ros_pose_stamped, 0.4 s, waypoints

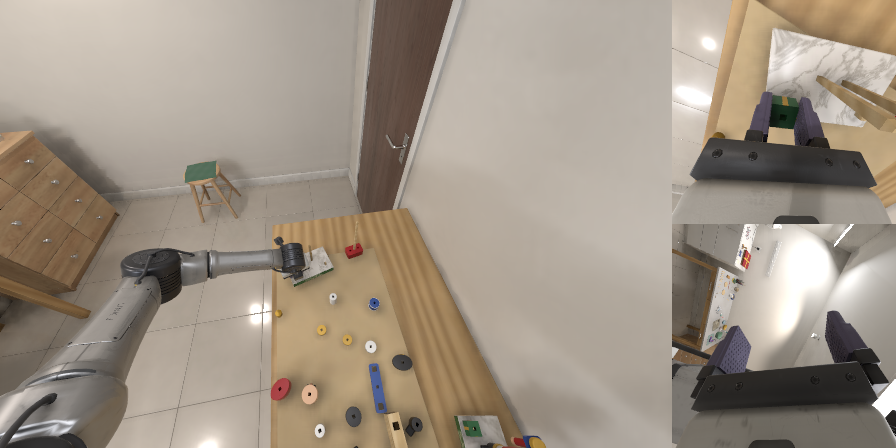R -157 -241 988, -85 49 -20, -41 -35 84, 94. L 516 337 75, 17 21 -96, 78 -63 0, 30. Base. Head 25 51. Camera 229 32 833, 57 27 -78, 43 -90 0
right_pose: {position: {x: -0.1569, y: -0.2410, z: 0.9882}, orientation: {x: 0.551, y: -0.545, z: -0.611, w: 0.159}}
right_gripper: {position: 0.0940}
left_pose: {position: {x: 0.5164, y: 0.3368, z: 0.0753}, orientation: {x: -0.894, y: -0.426, z: -0.125, w: 0.059}}
left_gripper: {position: 0.0296}
base: {forward: 0.0000, left: 0.0000, turn_left: 0.000}
head: {pan: 0.441, tilt: 0.891}

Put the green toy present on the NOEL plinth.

right_pose: {position: {x: -0.1569, y: -0.2412, z: 0.9883}, orientation: {x: 0.551, y: -0.545, z: -0.611, w: 0.159}}
left_pose: {position: {x: 0.5154, y: 0.3386, z: 0.0721}, orientation: {x: -0.894, y: -0.426, z: -0.125, w: 0.059}}
left_gripper: {position: 0.0242}
base: {forward: 0.0001, left: 0.0001, turn_left: 0.000}
